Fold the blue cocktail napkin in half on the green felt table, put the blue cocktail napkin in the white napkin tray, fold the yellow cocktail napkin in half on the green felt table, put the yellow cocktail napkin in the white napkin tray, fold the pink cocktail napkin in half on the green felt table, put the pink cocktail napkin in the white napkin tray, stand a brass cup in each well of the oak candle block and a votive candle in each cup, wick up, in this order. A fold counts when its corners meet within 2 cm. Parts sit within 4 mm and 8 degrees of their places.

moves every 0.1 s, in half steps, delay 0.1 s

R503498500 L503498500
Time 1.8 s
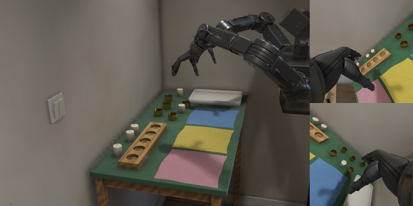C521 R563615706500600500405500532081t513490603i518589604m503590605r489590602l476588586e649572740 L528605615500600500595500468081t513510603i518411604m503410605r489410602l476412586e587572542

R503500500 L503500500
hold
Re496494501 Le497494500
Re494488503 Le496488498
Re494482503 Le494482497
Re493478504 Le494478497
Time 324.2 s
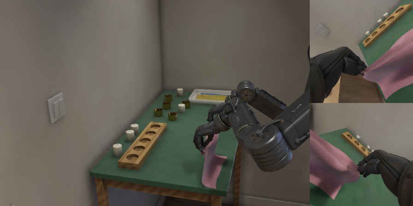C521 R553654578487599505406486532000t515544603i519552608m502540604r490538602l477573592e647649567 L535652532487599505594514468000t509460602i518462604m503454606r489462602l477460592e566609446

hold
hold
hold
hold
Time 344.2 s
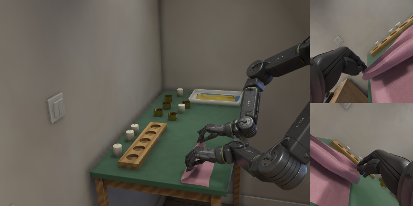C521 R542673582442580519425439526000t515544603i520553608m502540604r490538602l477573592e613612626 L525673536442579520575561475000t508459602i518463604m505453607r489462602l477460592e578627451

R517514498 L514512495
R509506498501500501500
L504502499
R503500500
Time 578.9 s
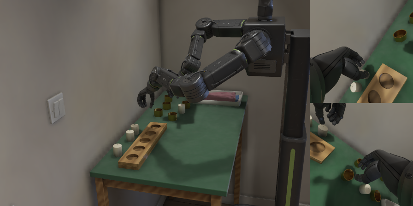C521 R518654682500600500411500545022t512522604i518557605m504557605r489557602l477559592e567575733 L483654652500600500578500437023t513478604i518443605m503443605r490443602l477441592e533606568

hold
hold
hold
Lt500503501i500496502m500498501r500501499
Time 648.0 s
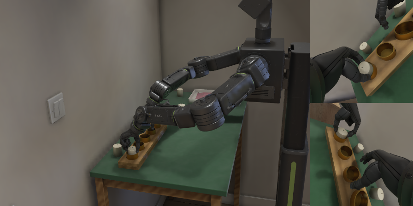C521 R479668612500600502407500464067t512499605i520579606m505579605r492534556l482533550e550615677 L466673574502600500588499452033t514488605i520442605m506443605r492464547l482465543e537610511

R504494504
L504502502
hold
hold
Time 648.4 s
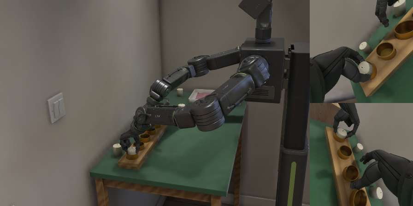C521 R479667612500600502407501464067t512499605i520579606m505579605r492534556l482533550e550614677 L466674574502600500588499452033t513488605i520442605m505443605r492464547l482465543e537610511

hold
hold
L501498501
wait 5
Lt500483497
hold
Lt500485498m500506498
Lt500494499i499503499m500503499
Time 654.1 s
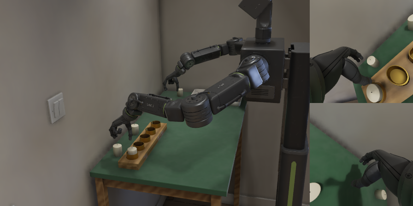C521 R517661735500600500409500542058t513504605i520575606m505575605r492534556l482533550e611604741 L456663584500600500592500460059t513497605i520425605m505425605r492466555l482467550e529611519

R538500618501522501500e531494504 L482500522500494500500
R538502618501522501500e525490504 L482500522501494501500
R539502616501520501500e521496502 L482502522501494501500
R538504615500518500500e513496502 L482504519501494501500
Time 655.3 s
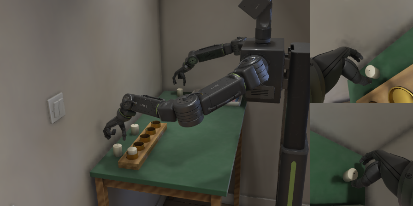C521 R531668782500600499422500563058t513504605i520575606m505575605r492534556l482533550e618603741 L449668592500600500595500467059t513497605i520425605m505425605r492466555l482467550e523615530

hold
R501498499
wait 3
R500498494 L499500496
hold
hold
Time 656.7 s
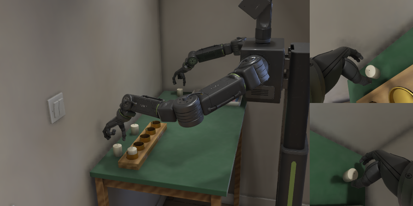C521 R531668782500600500422500563058t513504605i520575606m505575605r492534556l482533550e618604741 L448668592500600500595500467059t513497605i520425605m505425605r492466555l482467550e523615530

R501526499 L500528497499498501500
R501534499501500499500 L502536496
R500538497 L503540497
R501536499 L503538497
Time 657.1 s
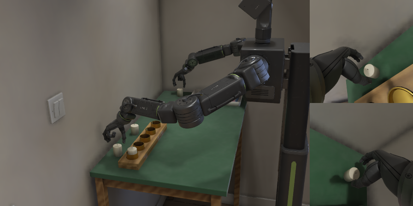C521 R531672782500600500422500563058t513504605i520575606m505575605r492534556l482533550e617605741 L448672592500600500595500468059t513497605i520425605m505425605r492466555l482467550e523617531

R501530499 L503530497
R503522497 L503524497
R503512497 L501514499
hold
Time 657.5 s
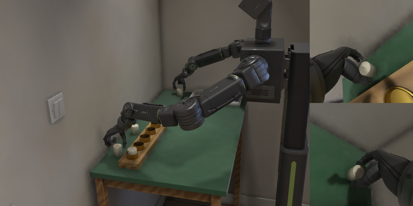C521 R531677782500600500422500563058t513504605i520575606m505575605r492534556l482533550e615607741 L448677592500600500595500468059t513497605i520425605m505425605r492466555l482467550e524619532

hold
hold
hold
Rt500504500i500497500m500495500 Lt500495500i500506500m500505500
hold
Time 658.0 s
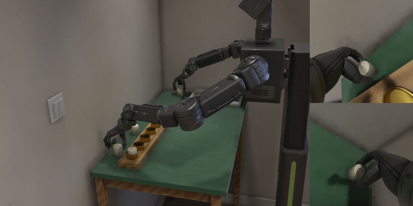C521 R531678782500600500422500563058t513504605i520575606m505575605r492534556l482533550e615608741 L448678592500600500595500468059t513497605i520425605m505425605r492466555l482467550e524619532

Rt500504500i500497500m500495500 Li500505500m500505500
Rt500504500i500496500m500495500 Lt500496500i500505500m500505500
Rt500504500i500496500m500495500 Lt500496500i500505500m500505500
Rt500504500i500496500m500495500 Lt500496500i500505500m500505500
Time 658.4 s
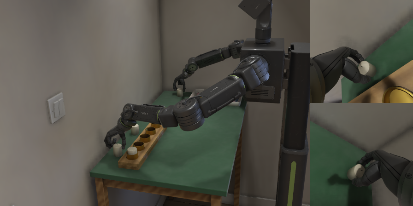C521 R531678782500600500422500563047t513509605i520570606m505568605r492534556l482533550e615608741 L448678592500600500595500468046t513491605i520433605m505432605r492466555l482467550e524619532

Rt500504500i500496500m500495500 Lt500496500i500505500m501504500
Rt500504500i500495500m500495500 Lt500496500i500505500m501504500
Rt500504500i500495500m500495500 Lt500496500i500505500m500504500
Rt500499500i500494500m500495500 Lt500501500i499500500m500504500
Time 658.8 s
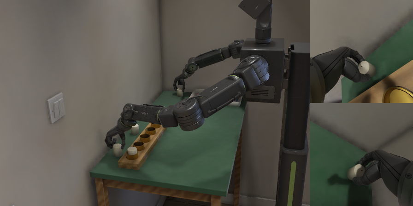C521 R531678782500600500422500563038t513513605i520565606m505562605r492534556l482533550e615608741 L448678592500600500595500468037t513487605i520438605m506438605r492466555l482467550e524619532

Rt500499500i500494500m501500500 Lt500501500i500499500m500504500
Ri500494500 Lm500502500
Rt500502500i500498500m500498500 Lt500493499i500504499
Rt500508499i500497499m500495499r500500499 Lt501487498i499506499m500503499r500500498l500500498
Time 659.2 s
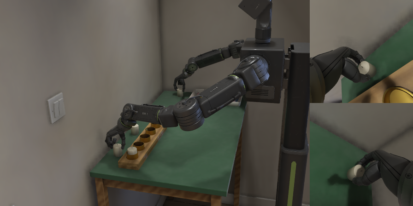C521 R531678782500600500422500563037t513511605i520560606m506562606r492534556l482533550e615608741 L448678592500600500595500468037t513488605i520438605m505440605r492466555l482467550e524619532

Rt501514498i499494498m499493498r500500497l500500498 Lt500492499i500504499m500502499
Rt501515497l501500498 Lt501492499i500504500m500504499r500500497
Rt501511498i499495499 Lt501491499i499505499l501500498
Rr500500498l501501498 Lt501490498i499506499m500505498r500500498
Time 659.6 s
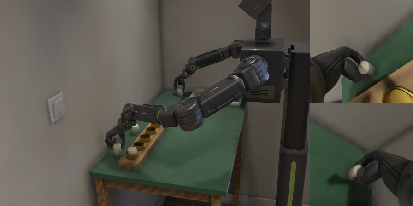C521 R531678782500600500422500563033t513514604i520559605m505560605r492534553l482533548e615608741 L448678592500600500595500468034t513486604i520439605m505440605r492466553l482467548e524619532

R500498497r500500498 Lt501488498i499507499m500506498r500500498l501499498
Rr500500498l500500498 Lr500500498l500500498
Lr500500498l500500498
Rr500500498l500500498 Lr500500498l500500498
Lt501487498r500500498
Lr499499498l500499499
Rt500511499r500501498l500501499 Li499507498m499506498
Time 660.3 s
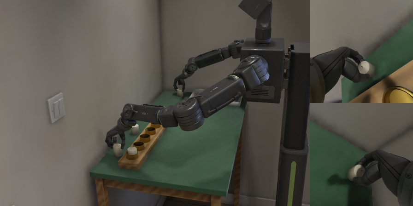C521 R531678782500600500422500563034t513513604i520560605m505560605r492534550l482533544e615608741 L448678592500600500595500468034t513486604i520439605m506440605r492467549l482467544e524619532

Lt501486498
Lr500499499l500499499
Li499507499
R501496499 L501496499t501485498i499508499r500499499
R501482499r499501499l500501499 L501484499m500507498r500499499
R503462497 L503468497
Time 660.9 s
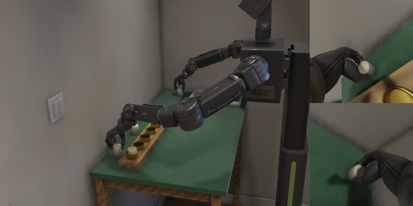C521 R531678782500600500422500563034t512513605i520559605m505560605r492535548l482534544e615608741 L448678592500600500595500468033t513486604i520439605m505441605r492465547l482465543e524619532

R500436492 L503444497t500484497r500499500e496472490
R498416483 L506428497501502501500
R492416461499496501500 L511428498
R484426438499490501500 L517438498501504499500
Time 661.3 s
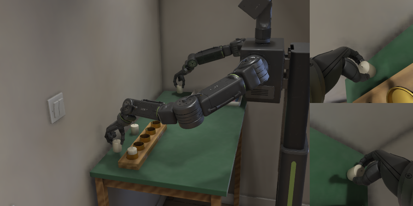C521 R531670781500600500422500563034t512513605i520559605m505560605r491536547l482535543e617605741 L448671592499600500595501468033t512486605i520440605m505441605r492464547l482465543e523616531

R479448418499486501500t500513498i500493499m501494498 L520456498501504499500
R474468407500484500500t500515497i499492498m501493498 L521472499501504499500
R472484401500484500500t500516497 L520484498500504500500
R472492398500484500500e486496499 L520490498500504500500
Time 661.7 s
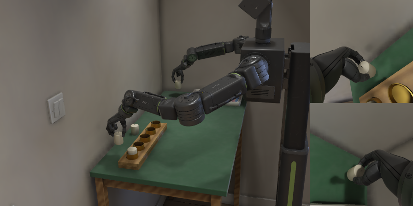C521 R528660770500600500418500558033t512513604i520559606m506560605r491536547l482535543e620602742 L451663592500600500594500466033t512486605i520440605m505441605r492464547l482465543e524613528

R472496398500482500500 L518494499
R472496398499482501500t502515497 L518496499
R470498397497482500500 L517496498500502500500
R470498397497482500500 L517496498500504500500
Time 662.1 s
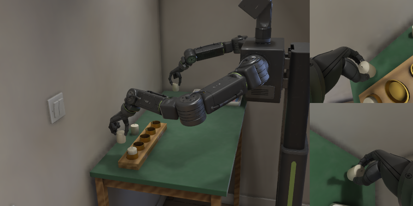C521 R522660754500600501413499550033t512514604i520559605m506560605r491536547l482535543e618602742 L454662592500600500593501464033t512486605i520440605m505441605r492464547l482465543e525612526

R472498398500482500500 L514496498
R472498398500480500500 L516496499
R472498398500480500500 L514498501501502499500
R472498398500480500500e454506491 L514498501
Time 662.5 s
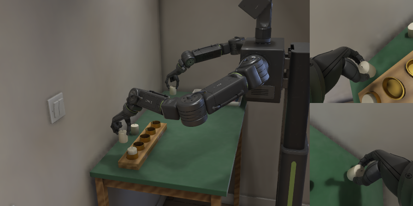C521 R517659737500600500408500540033t512514604i520559605m506560605r491536547l482535543e613603741 L456661592499600500593501463033t512486605i520440605m505441605r492464547l482465543e526612524

R470498397500482500500e449504489 L513498499
R472498398500482500500t501514498i499493499m499493498 L514496498500502500500
R472498398499482501500t501511499i500495499m499495498 L514496498
R472498398499480501500 L513496499
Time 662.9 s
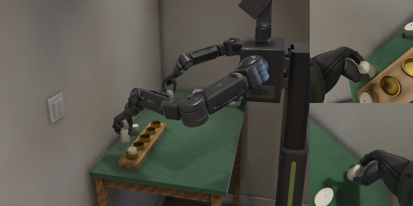C521 R512660720500600500405500530033t512514604i520559605m506560605r491536547l482535543e605604739 L458661592500600501593500462033t512486605i520440605m505441605r492464547l482465543e527612523

R472498398499480501500 L514498501500502500500t502484497i499509498
R472498398500480500500i499495499 L514498501
R472498398500482500500e437508473 L514498501500502500500
R472498398500482500500e433506469 L513496499500502500500
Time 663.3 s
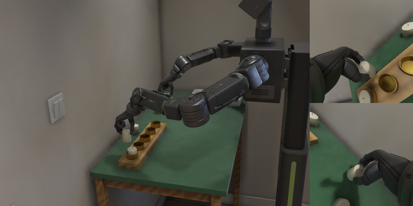C521 R507660704500600500402500519034t512513605i520559605m505560605r491536547l482535543e596607736 L460661592500600501592500461033t512486605i520440605m505441605r492464547l482465543e528612522

R470498400499482501500 L513496499
R472498401499482501500 L514498498500502500500
R473498400499482501500 L516498499
R473498400500482500500 L515498502500502500500
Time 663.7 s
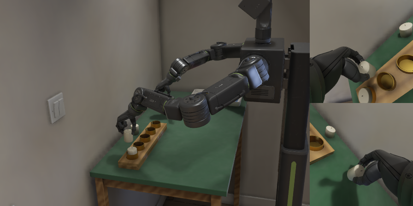C521 R502660687500600500400500509034t512513605i520559605m505560605r491536547l482535543e586608731 L462661592500600501592500460033t512486605i520440605m505441605r492464547l482465543e528611521

R472498398500482500500 L515496502500502500500
R472498398500482500500e434504446 L517498501
R472496398499482501500e439504445 L517498501500502500500
R473496400499484501500t501513498i499494499e439498442 L518498499500504500500
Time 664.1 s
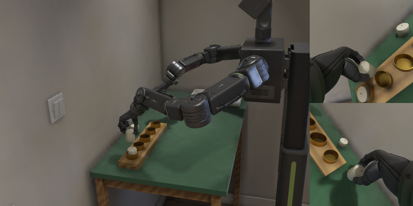C521 R497660670500600500400500499034t512513605i520559605m505560605r491536547l482535543e575610723 L464661592500600501591500459033t512486605i520440605m505441605r492464547l482465543e529611520

R473498400499484501500t501514497i499493498m500494498e442506437 L518498499
R473498400500484500500t502516497i499492498m500493498e443506433 L520498501500504500500
R472498401500484500500e446504430 L521498502
R473498403500484500500 L521498502500504500500
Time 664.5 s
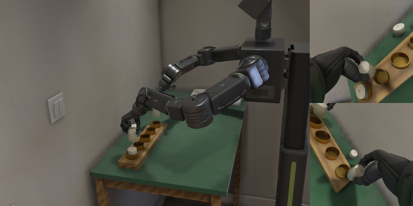C521 R491659654500600500401500490033t513514604i520559605m505560605r491536547l482535543e565610713 L466661592500600501591500458033t512486605i520440605m505441605r492464547l482465543e530611519

R476500408500486503500t501515497 L523500501
R479502418499488501500 L521502499500504500500
R484510433499490501500 L520508501
R488516449 L517512501501504499500
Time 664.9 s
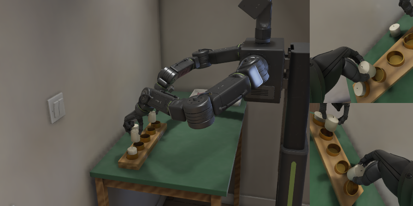C521 R487660638500600500402500481033t513514604i520559605m505560605r491536547l482535543e557611702 L470661592500600501590501456033t512486605i520440605m505441605r492464547l482465543e531611517

R492518461500496500500 L514514501
R496516472 L511510500
R498508483499498501500t500513498i499493499m500494499 L510506502
Rt500510499i499494499m500495499
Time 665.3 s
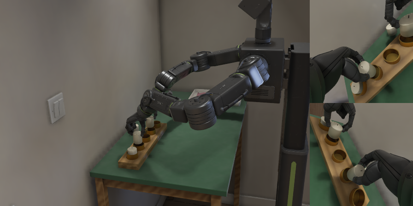C521 R484663631501600500402501478033t513514604i520559605m505560605r491536547l482535543e555613695 L472663591500600501589500455033t512486605i520440605m505441605r492464547l482465543e532611516

hold
hold
hold
hold
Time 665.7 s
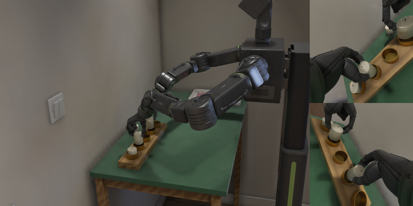C521 R484663630500600499403500478034t513513605i519559606m505560605r491536547l482535543e554613694 L472664592500600501589500455033t512486605i520440605m505441605r492464547l482465543e532611516

Lm500506499
R504500502
R504500504 L503496503
hold
hold
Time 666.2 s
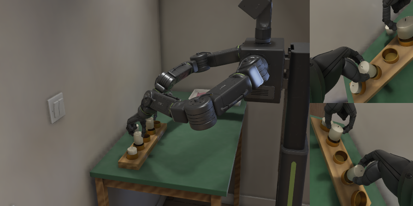C521 R484663630500600499402500478034t513513605i519559606m505560605r491536547l482535543e554613695 L472664592500600501589500455033t512486605i520440605m505440605r492464547l482465543e532611516

hold
Rt499511498
L504498502
hold
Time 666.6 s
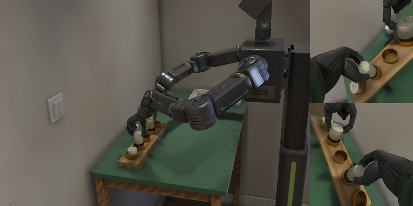C521 R484664630500600499402500478034t512513604i519559606m505560605r491536547l482535543e555613695 L472664592500600501589500455033t512486605i520440605m505440605r492464547l482465543e532611516

R506498500 L504500502
R507500502
R507504502 L501504501
R507508502 L501508501
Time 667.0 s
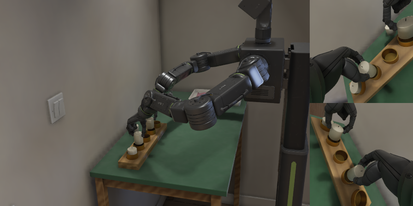C521 R484664630500600499402500478034t511513604i519559606m505560605r491536547l482535543e555613695 L472664592500600501589500455033t512486605i520440605m505440605r492464547l482465543e532612516

R506510500 L503510503
R506512500t502511499i500495499 L504510502
R504512502 L504510502
R504512502 L503512500
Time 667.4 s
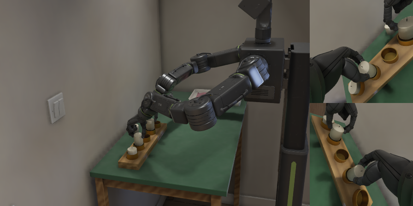C521 R485666630500600499402500478034t512513604i520559606m505560605r491536547l482535543e555614695 L472666592500600501589500455033t512486605i520440605m505440605r492464547l482465543e532612516

R503512500 L503512500
R503512500 L503512500
R503512500 L503510500
R503512500e497500494 L501510501
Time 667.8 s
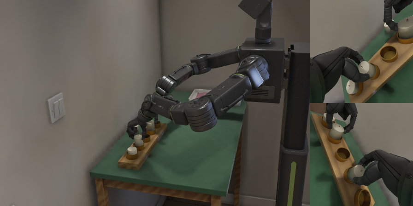C521 R485668630500600499402500478034t512513605i520559606m505560605r491536547l482535543e555616695 L472668592501600501589500455033t512486605i520440605m505440605r492464547l482465543e532613517

R504512502 L501510501
R503510503 L504510502
R503510503 L504512502
R503512500 L504512502
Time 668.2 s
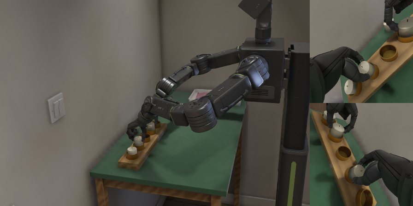C521 R485670630500600499402500478034t512513605i520559606m505560605r491536547l482535543e555616694 L472670592500600501589500454033t512486605i520440605m505440605r492464547l482465543e532614517

R503512500 L503512500
R503512500 L503510500
R503510500 L503510500
R504510502 L501508501
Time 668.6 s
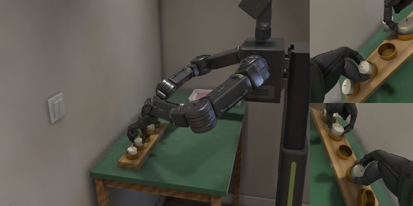C521 R485672630500600499403500478034t512513605i520559606m505560605r491536547l482535543e555617694 L472673592501600501589500454033t512486605i520440605m505440605r492464547l482465543e532615517

R504508502 L501506501
R503506503 L501504501
L504504502
R501498501t500513498i499493498 L501498501
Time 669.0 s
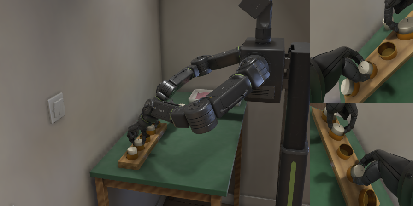C521 R485673630500600499402500478034t513513605i520559606m505560605r491536547l482535543e556618694 L472673592500600501589500455033t512486605i520440605m505441605r492464547l482465543e532615518

Rm500494498
L501498501
hold
hold
hold
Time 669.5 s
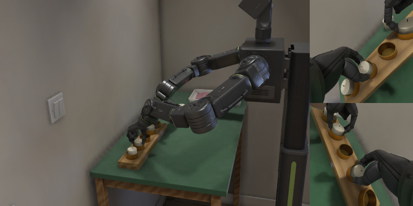C521 R485673630500600499402500478033t512513605i520559605m505559605r491536547l482535543e556618694 L472673592500600501589500455033t512486605i520440605m505441605r492464547l482465543e532615518

Rt501510499i499496499m500496499 Lt501489498i499507498m500505498
Rt500503500i500499500m500499500 Lt500497500i500502500m500501500
Rt500499500i500501500m500501500 L504498502t500501500i500499500m500499500
Rt500499500i500501500m500501500 Lt500501500i500498500m500498500
Rt500498500i500502500m500502500 Lt500501500i500498500m500498500
Rt500498500i500502500m500503500 L503498500t500502500i500498500m500497500
Rt500494500i500508500m500508500r500500501l500500501 Lt500505500i500493500m500492500r500500501l500500501
Rt500490500i500513500m500513500l500499503 Lt501510500i500488500m500488500r500501504l500501503
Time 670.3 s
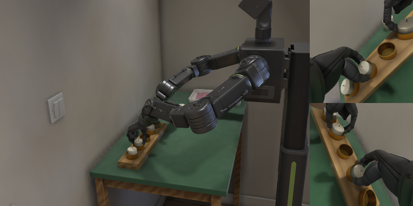C521 R485673630500600499402500478039t512511605i520562605m505562606r491536547l482535543e556618694 L472673592500600501589500455038t512488605i520437605m505438605r492464547l482465543e532615517

Rt500493500r500499505l501497504 Lt501507500m500489500r500501503l500502505
Rt500497500r500499503l500499503 Lr500502505l500501503
Rt500501500r501498504 Lr500500503
Rr500498503l500500501 Lr500499503l500500501
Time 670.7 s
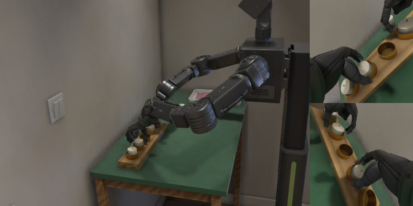C521 R485673630500600499402500478059t512503605i520574605m505575606r491535551l482533546e556618694 L472673592500600501589500455058t513496605i520426606m505425605r492465551l482467547e532615517

Rr500499503l501500501 Lr500500502
Rl501500501 Ll500500501
Rl500500501 Ll500500501
Rr500501501l500500501 Lr500501501l501500501
Rl500500501 Ll501501502
Rl500500501 Ll500500501
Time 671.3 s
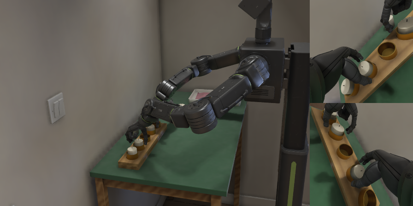C521 R485673630500600499402500478058t512504605i520574605m505575606r492534555l482533549e556618694 L472673592500600501589500455059t513497605i520425605m505425605r492466555l482467549e532615517

Ll500500501
hold
Rl501500501
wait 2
R504488502 L501488501
R504472502 L501472501
R508452512500502500500 L501452507
R515438525501504499500 L498440515
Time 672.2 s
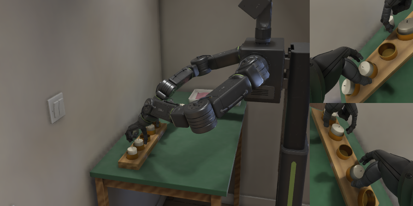C521 R485672630500600499402500478058t512504605i520574605m505575606r492534555l482533550e556617694 L472672592501600501589500455059t513497605i520425605m505425605r492467555l482467550e532615517

R525440548501508499500 L493444531497500500500
R537456569503512500500 L490458545
R543474585500514500500e538484574 L488478558
R548488594500516500500e545490575 L489488562
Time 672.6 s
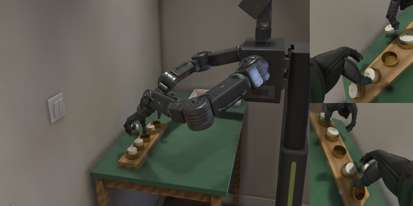C521 R488663636500600500402500482058t512504605i520574605m505575606r492534555l482533550e557613701 L471663596501600501589500455059t513497605i520425605m505425605r492467555l482467550e530613520

R550494596500518500500e552490577 L490496563
R553498596501518499500 L492498562
R554498594501518499500 L492498565500502503500
R554500594501518499500 L493498566
